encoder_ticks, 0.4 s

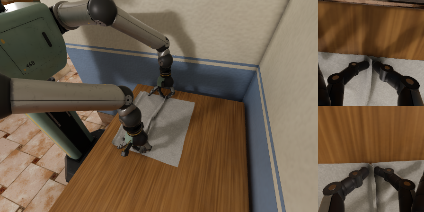R joints 99 14 -126 80 -57 13 -22, 588 -111 16, 1 0 -100, -100 1 -1, 6, tips 0 -12 143, 23 99 133, 0 11 145, -23 99 131. L joints 106 -19 140 84 50 17 25, 590 258 16, 0 -7 -100, 100 -1 0, 5, tips 0 12 143, 23 -98 133, 0 -10 145, -23 -100 132. Torso joints 715. Camera 809 -389 641, -27 64 -72, 94 33 -6
3174,2210,613,2963,1395,2196,1795,6,0,-12,143,23,99,133,0,11,145,-23,99,131,3249,1828,3638,3008,2619,2237,2330,5,0,12,143,23,-98,133,0,-10,145,-23,-100,132,715

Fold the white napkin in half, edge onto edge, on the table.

3181,2216,616,2977,1389,2198,1795,31,0,-25,145,23,102,130,0,23,147,-23,103,129,3258,1822,3635,3023,2625,2236,2326,31,0,25,145,23,-102,130,0,-23,147,-23,-102,130,714
